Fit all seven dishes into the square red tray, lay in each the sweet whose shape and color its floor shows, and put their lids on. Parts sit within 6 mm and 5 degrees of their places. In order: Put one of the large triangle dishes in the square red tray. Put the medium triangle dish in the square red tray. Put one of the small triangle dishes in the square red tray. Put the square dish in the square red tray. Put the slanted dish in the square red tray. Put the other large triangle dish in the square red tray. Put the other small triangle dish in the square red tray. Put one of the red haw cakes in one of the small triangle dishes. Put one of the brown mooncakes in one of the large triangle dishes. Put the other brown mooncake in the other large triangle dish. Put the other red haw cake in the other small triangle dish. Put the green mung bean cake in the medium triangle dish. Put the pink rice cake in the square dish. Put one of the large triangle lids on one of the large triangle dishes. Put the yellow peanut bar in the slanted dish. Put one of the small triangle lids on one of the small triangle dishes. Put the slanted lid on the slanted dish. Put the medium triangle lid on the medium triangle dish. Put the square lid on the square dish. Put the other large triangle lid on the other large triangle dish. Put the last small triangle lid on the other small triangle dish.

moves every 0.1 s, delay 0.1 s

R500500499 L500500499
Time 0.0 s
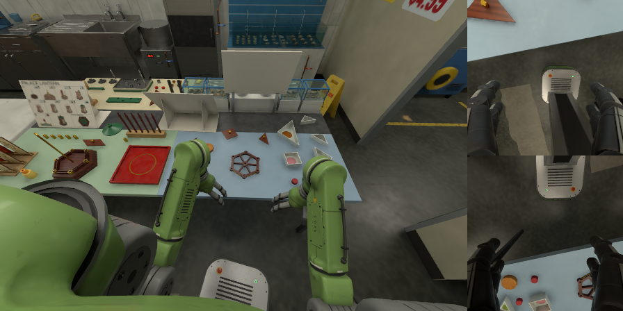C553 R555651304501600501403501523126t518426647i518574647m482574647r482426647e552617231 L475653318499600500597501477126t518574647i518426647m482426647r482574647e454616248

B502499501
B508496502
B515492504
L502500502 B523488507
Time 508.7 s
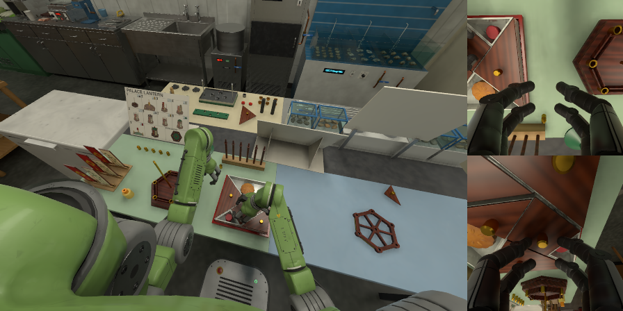C553 R507684313459590514467500406037t518473648i518526647m482522646r482477646e552646234 L471667343501600499404501527030t519523647i518477647m482477646r482523646e460627272

R514472498500499498500i500497499e499497506 L505499493e500495494
R526479498499498494500t500504499i500498500e499498505 L506499492e500496494
R536486498498498491500e499499506 L506499492500501500500e500497494
R542490498497498490500t500501500e500501506 L506500492e500497494
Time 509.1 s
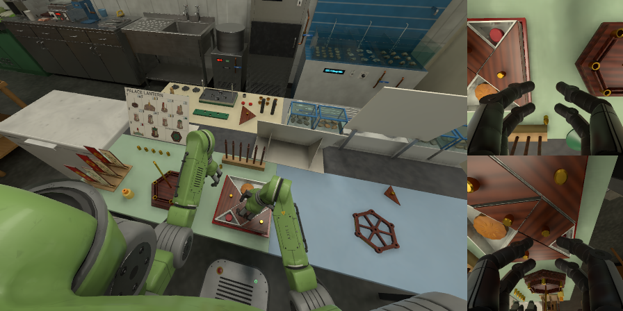C553 R515674313464592514468502405031t518477647i518523646m482523646r482477646e552645236 L473667341501600499404501527030t519523647i518477647m482477646r482523646e460626269

R544492499496498490500 L505499492
R544492500496498490500 L505499492
R545493499497497490500 L506499492
R545493498497497490500 L505499492
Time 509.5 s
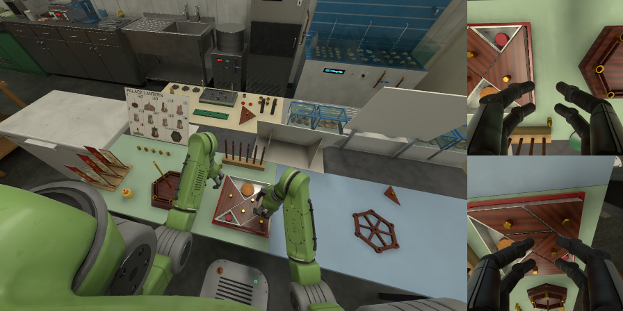C553 R531671313474596509471502404030t518477647i518523647m482523646r482477646e552643239 L475667338501600499404501528030t519523647i518477647m482477646r482523646e459625267

R545493498497498489500 L505499492
R545492498497498489500 L505499492501501500500
R543492498497498490500 L505500492
R538493498498498491500 L504500493
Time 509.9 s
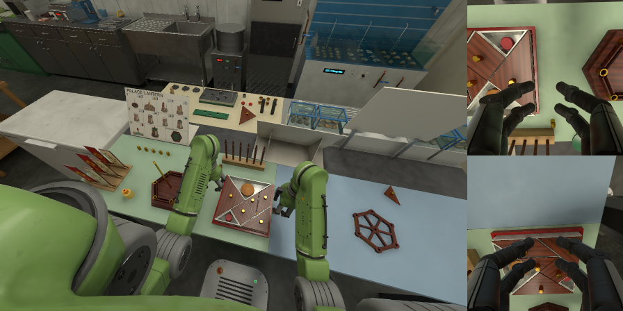C553 R552667312489599504475502403030t518477647i518523647m482523646r482477646e553635241 L477667335500600500404501528030t519523647i518477647m482477646r482523646e459626264

R530495498498499492500 L503500495
R521496499499499494500 L502499496
R512497499
Re499479495
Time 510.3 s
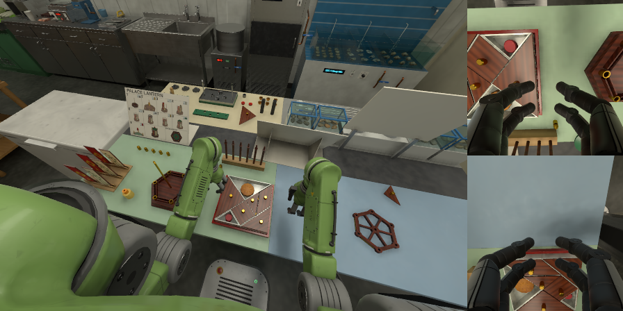C553 R563666312497600502476501403030t518477647i518523647m482523646r482477646e554632242 L478667333500600500404501529030t519523647i518477647m482477646r482523646e459626263

L500500499
Re498479495
hold
hold
hold
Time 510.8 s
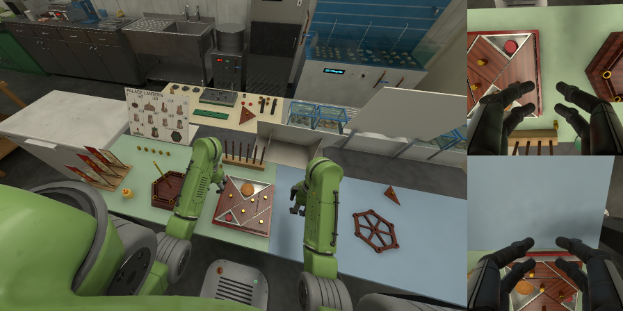C553 R564666312498600502477502403030t518477647i518523647m482523646r482477646e554632242 L479667333501600500404501529030t519523647i518477647m482477646r482523646e459626263

B500499500
B500497500
B499494500
B499491500
R501500498500500500500 B499488500
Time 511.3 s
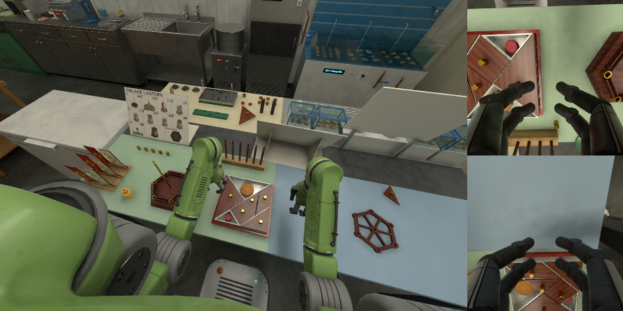C553 R564666312499600502477502403030t518477647i518523647m482523646r482477646e555632241 L479667333501600499404501529030t519523647i518477647m482477646r482523646e460626262

L502499498500500500500 B499485500
B498481500
L501499499 B498478500
B498476500
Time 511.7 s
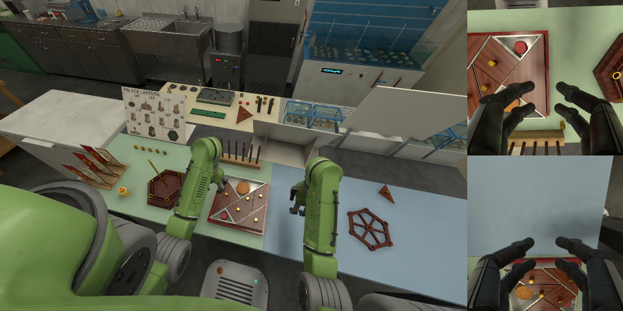C553 R564666312499600502477502403030t518477647i518523647m482523646r482477646e556632241 L479667333501600499404501529030t519523647i518477647m482477646r482523646e461626262

B497473500
B497470500
B497467500
B497464500
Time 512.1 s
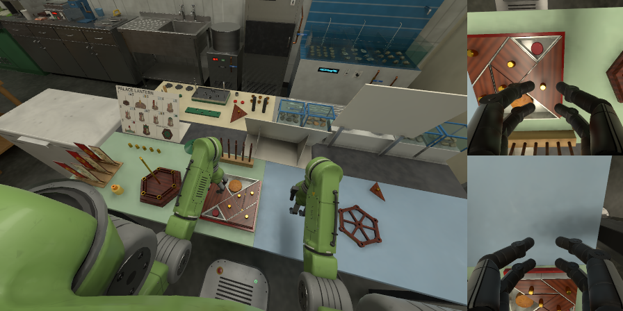C553 R564666312499600502477502403030t518477647i518523647m482523646r482477646e556632241 L479667333501600499404501529030t519523647i518477647m482477646r482523646e461626262

B496462500
B496459500
B496457500
B495454500
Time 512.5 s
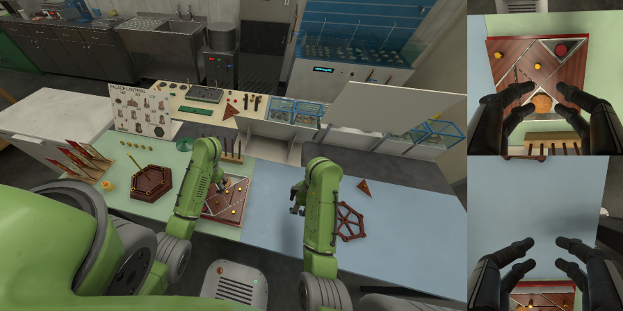C553 R564666312499600502477502403030t518477647i518523647m482523646r482477646e557632241 L479667333501600499404501529030t519523647i518477647m482477646r482523646e461626262

B495452500
B495449500
B495447500
B495445500
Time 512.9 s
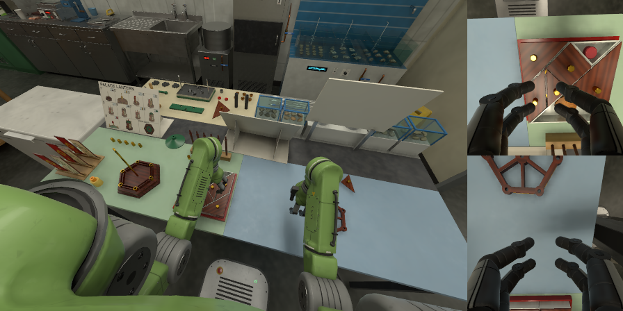C553 R564666312499600502477502403030t518477647i518523647m482523646r482477646e554632242 L479667333501600499404501529030t519523647i518477647m482477646r482523646e459626263

B495443500
B494441500
B494439500
B494438499
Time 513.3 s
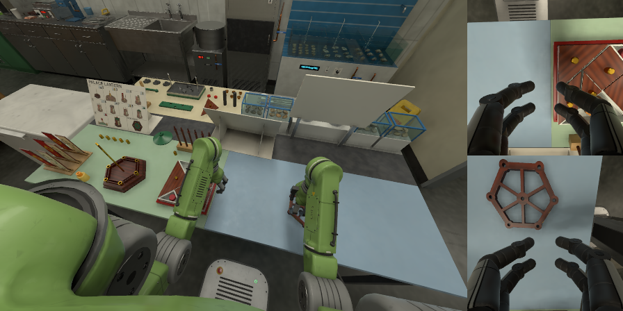C553 R564666312499600502477502403030t518477647i518523647m482523646r482477646e557632240 L479667333501600499404501529030t519523647i518477647m482477646r482523646e462626262

B494436499
B493435500
B493433500
B493432500
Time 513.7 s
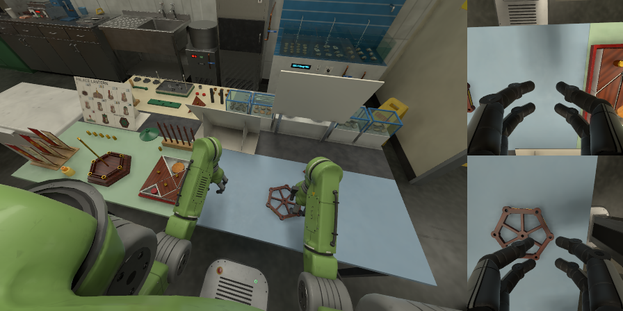C553 R564666312499600502477502403030t518477647i518523647m482523646r482477646e558632240 L479667333501600499404501529030t519523647i518477647m482477646r482523646e462626262

B494431500
B494430500
B493430500
B493429500
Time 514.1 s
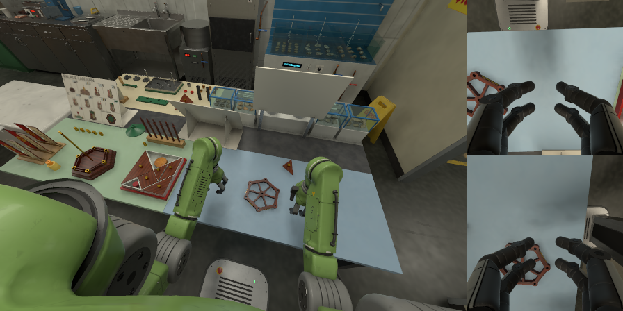C553 R564666312499600502477502403030t518477647i518523647m482523646r482477646e558632240 L479667333501600499404501529030t519523647i518477647m482477646r482523646e462626262

R500499499 B493428500
B493427500
B493428500
B493427500
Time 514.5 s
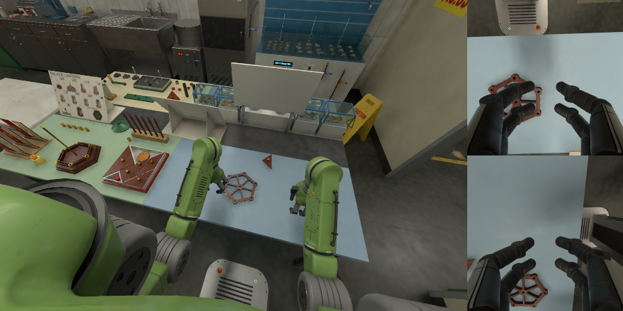C553 R564666312499600502477502403030t518477647i518523647m482523646r482477646e558632241 L479667333501600499404501529030t519523647i518477647m482477646r482523646e462626262

B493427500
B493427500
B493428500
B493428500
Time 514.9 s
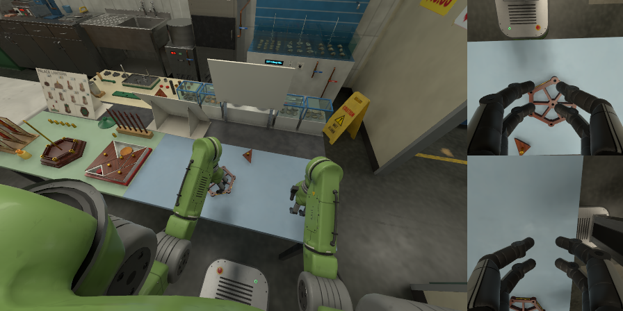C553 R564666312499600502477502403030t518477647i518523647m482523646r482477646e558632241 L479667333501600499404501529030t519523647i518477647m482477646r482523646e462626262

B493428500
B493428499
B493429499
B493431500
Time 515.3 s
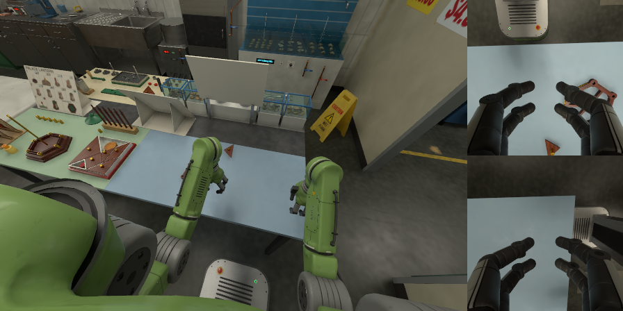C553 R564666312499600502477502403030t518477647i518523647m482523646r482477646e558632241 L479667333501600499404501529030t519523647i518477647m482477646r482523646e462626262

B493432500
B493432500
B494434500
B494435500
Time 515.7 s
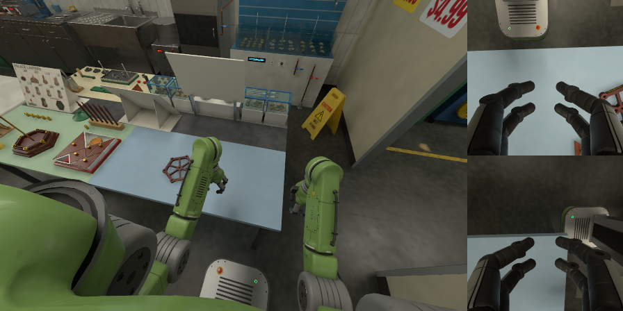C553 R564666312499600502477502403030t518477647i518523647m482523646r482477646e557632241 L479667333501600499404501529030t519523647i518477647m482477646r482523646e462626262

B494437500
B494438500
B494440500
B494442500
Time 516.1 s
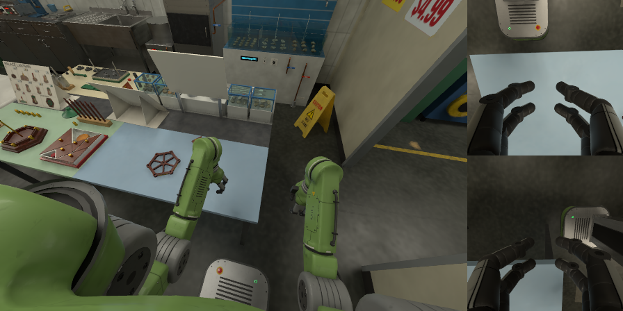C553 R564666312499600502477502403030t518477647i518523647m482523646r482477646e557632241 L479667333501600499404501529030t519523647i518477647m482477646r482523646e461626262

B495444500
B495446500
B495448500
B495450500
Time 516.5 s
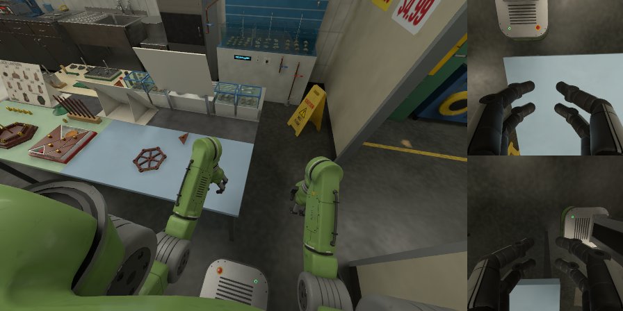C553 R564666312499600502477502403030t518477647i518523647m482523646r482477646e556632241 L479667333501600499404501529030t519523647i518477647m482477646r482523646e461626262

B495452500
B496455500
B496457500
B496460500
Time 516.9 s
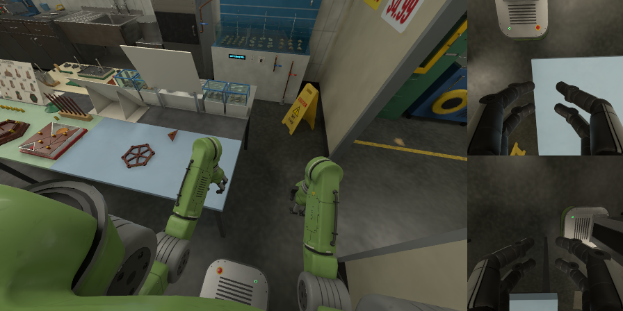C553 R564666312498600502477502403030t518477647i518523647m482523646r482477646e556632241 L478667333501600499404501529030t519523647i518477647m482477646r482523646e460626263

B496462500
B497465500
B497468500
B497471500
